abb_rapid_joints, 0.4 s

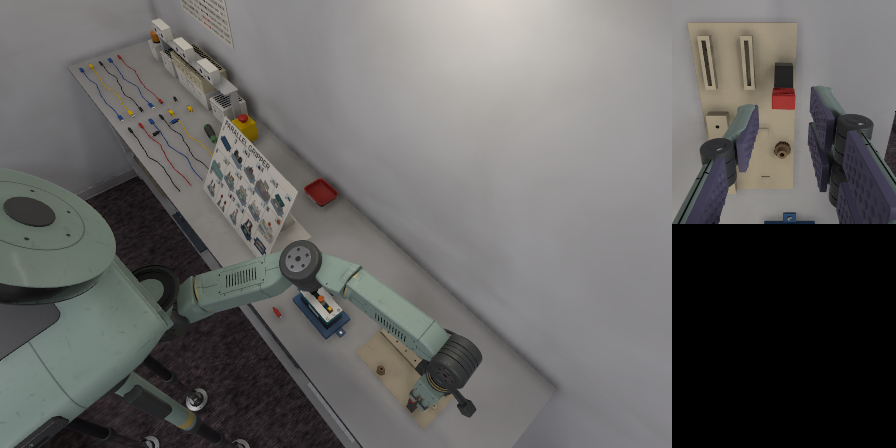R joints 31 110 93 59 71 98 6, 528 -558 161, 0 1 -100, -99 11 0, 34. Torso joints 611. Base. Camera 215 -531 1094, 45 39 -81, 68 -73 3
MoveAbsJ [30.8,109.8,93.1,59.3,71.3,97.8,5.8], vmax, fine, tool0;
g_MoveTo 34.4;
Set_torso [610.6];
Set_base [0.0,0.0,0.0];

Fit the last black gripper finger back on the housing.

MoveAbsJ [29.3,107.0,94.3,63.2,72.9,93.9,4.1], vmax, fine, tool0;
Set_base [0.0,0.2,0.0];
